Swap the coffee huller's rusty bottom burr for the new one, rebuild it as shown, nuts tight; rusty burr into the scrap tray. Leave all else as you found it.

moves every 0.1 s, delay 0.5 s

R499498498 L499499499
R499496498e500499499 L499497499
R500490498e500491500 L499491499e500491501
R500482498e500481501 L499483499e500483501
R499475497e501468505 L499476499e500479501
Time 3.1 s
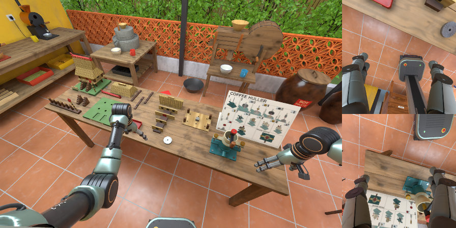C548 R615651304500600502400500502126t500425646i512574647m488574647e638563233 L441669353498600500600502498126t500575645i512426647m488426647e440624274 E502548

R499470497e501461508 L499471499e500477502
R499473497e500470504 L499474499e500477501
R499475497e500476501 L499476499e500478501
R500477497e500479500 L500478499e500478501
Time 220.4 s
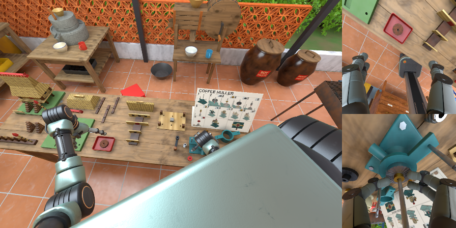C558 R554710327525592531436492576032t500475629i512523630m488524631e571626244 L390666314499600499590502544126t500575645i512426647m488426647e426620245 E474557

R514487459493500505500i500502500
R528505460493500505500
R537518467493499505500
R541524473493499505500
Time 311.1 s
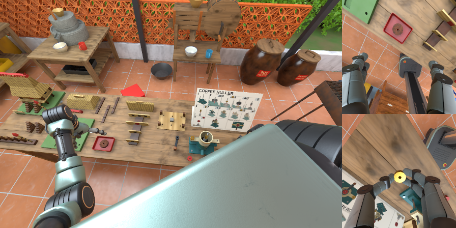C558 R598701316498600501436499424015t500484645i512517647m488514647e622586265 L390666314499600499590502544126t500575645i512426647m488426647e426620245 E474557

R477498509500486501500
R486507503500492500500
R493508500
R497504499500499500500
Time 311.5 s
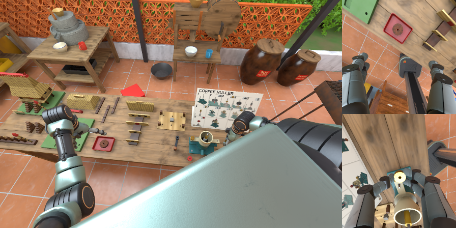C558 R580690325498600498473498404015t500484645i512516647m488514647e621587270 L390666314498600499590502544126t500575645i512426647m488426647e426620244 E474557

hold
hold
hold
R501502498
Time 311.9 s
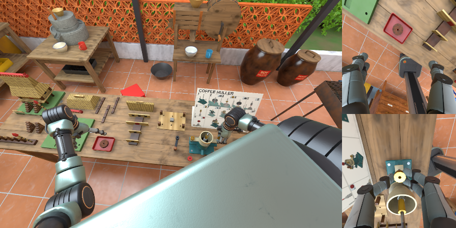C558 R571690328497600497491497400015t500483645i512516647m488514647e613600268 L390666314499600499590502544126t500575645i512426647m488426647e426620244 E474557

R501504498
R501504499
R500503499
R500503499
R499503499
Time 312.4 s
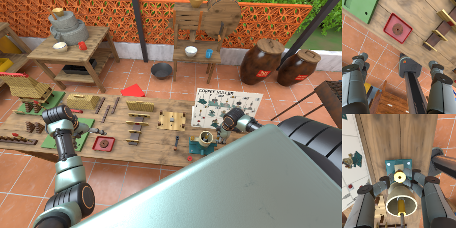C558 R570691328497600497492497400015t500483645i512516647m488514647e612602267 L390666314499600499590502544126t500575645i512426647m488426647e426620244 E474557

R500503498
R500502499
R500501499
hold
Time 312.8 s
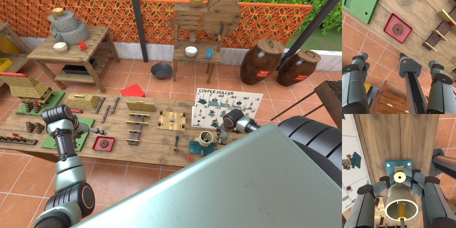C558 R571693328497600497492497400015t500483645i512516647m488514647e610603266 L390666314499600499590502544126t500575645i512426647m488426647e426620244 E474557

hold
hold
R500500499
R499502499
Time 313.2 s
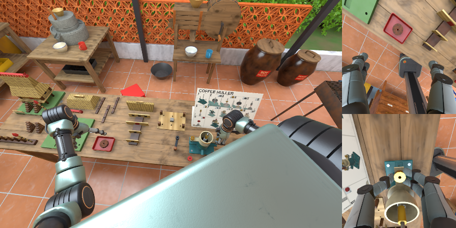C558 R571695328497600497492497400015t500483645i512516647m488514647e609605265 L390666314499600499590502544126t500575645i512426647m488426647e426620244 E474557

R499503499
R500502499t500509497i500493497m500494498
R500500499t500503499i500497499m500498499
Rt500499500i500501500m500501500
Rt500498500i500502500m500502500
Rt500497500i500503500m500503500
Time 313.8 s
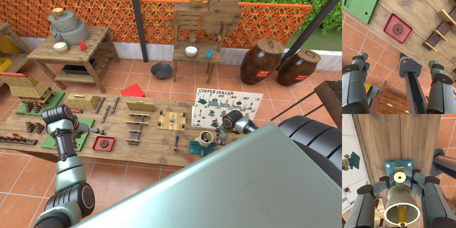C558 R570696328497600497492497400015t500483645i512516647m488514647e608606265 L390666314499600499590502544126t500575645i512426647m488426647e426620244 E474557

Rt500496500i500504500m500504500
Rt500494500i500506500m500508500
Rt500496500i500504500
Ri500502500m500504500
hold
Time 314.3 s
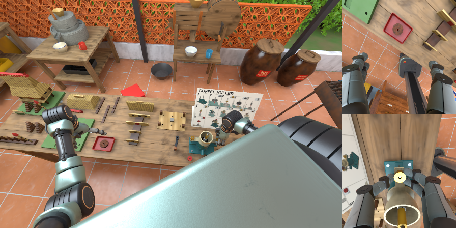C558 R570696328497600497492497400018t500482645i512518647m488516647e608606265 L390666314499600499590502544126t500575645i512426647m488426647e426620245 E474557

hold
hold
hold
hold
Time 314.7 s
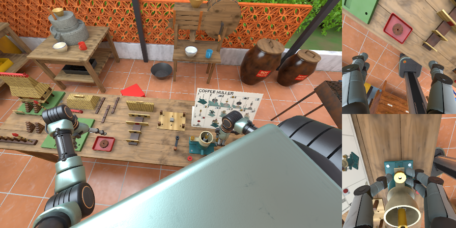C558 R570697328497600497492497400029t500476646i512523647m488522647e608607265 L390666314499600499590502544126t500575645i512426647m488426647e426620244 E474557

R509498506502500500500
R514497512503500500500
R499497510
R480498505m500492498
R473498496501500500500m500488498
R475498488i500494499m500491498
R490499481i500492498m500498500
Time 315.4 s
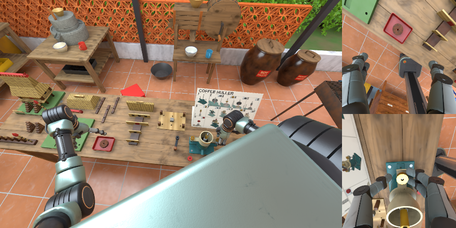C558 R573696330497600499492499400033t500476646i512523647m488528648e609606266 L391666314499600499590502544126t500575645i512426647m488426647e426620245 E474557

R506500479i500497499m500501500
R521500484
R529500494
R532501502i500501500
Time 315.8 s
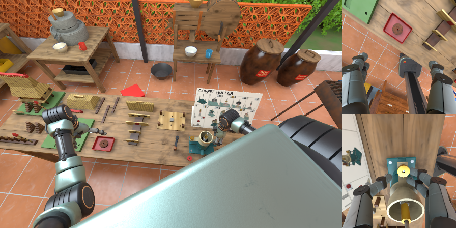C558 R566696330497600500492500400032t500476646i512527648m488523647e604609265 L390665314498600499590502544126t500575645i512426647m488426647e425620245 E474557

R525500510t500508498
R507499517
R489499517t500501500
R474498511
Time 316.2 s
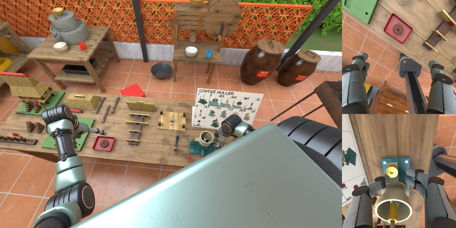C558 R569696324497600501492501400035t500470647i512522646m488522646e609606261 L391666314499600499590502544126t500575645i512426647m488426647e427620244 E474557

R466497506
R469498496m500491498
R475500487i500494499m500496499
R493501480i500494499m500499500
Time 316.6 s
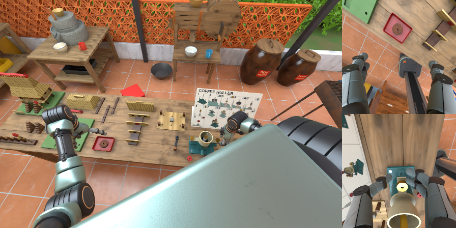C558 R576696329497600500492500400030t500477645i512523646m488524647e612601266 L390665314498600499590502544126t500575645i512426647m488426647e425620244 E474557

R510500479i500498500
R523500485
R529500493
R533501503
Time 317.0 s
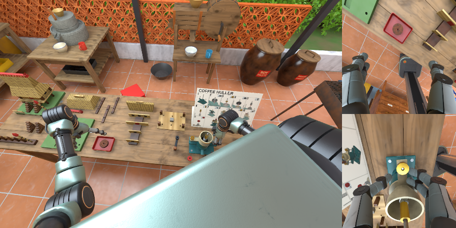C558 R564696330497600500492500400031t500476646i512526647m488523646e604610264 L390666315499600499590502544126t500575645i512426647m488426647e426620245 E474557

R527501510t500509498
R508498517
R491497518t500502499
R477497512
